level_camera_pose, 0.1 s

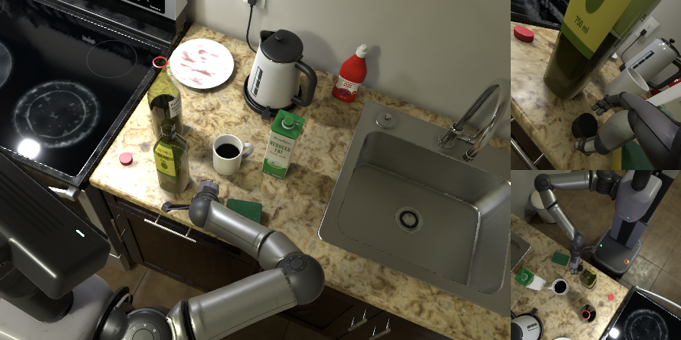R -37 1153 518, -17 98 4, 26 0 97, 53, tips 13 7 105, 20 73 105, 5 73 105, -8 34 55. Camera 2091, 8 88 47, 100 -9 0
R491788380483598504526500597053t500500500i500500500m500500500r500500500

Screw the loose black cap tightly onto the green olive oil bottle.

R490790379483598504526500597052t500499500i500499500m500498500r500501500
